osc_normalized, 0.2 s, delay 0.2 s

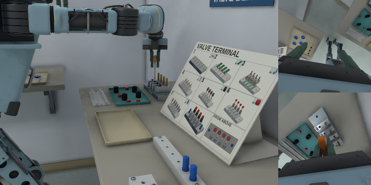R 630 -116 136, 0 0 -100, 80 -59 0, 15. L 330 279 391, 0 0 -100, 0 -100 0, 110. Base. Camera -84 -1206 381, 48 83 -28, 87 -50 -1

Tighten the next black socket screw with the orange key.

[0.004, 0.000, 0.001, 0.002, 0.000, 0.637, 1.00, 0.000, 0.000, 0.000, 0.000, 0.000, 0.000, -1.00, 0.000, 0.000, 0.000]
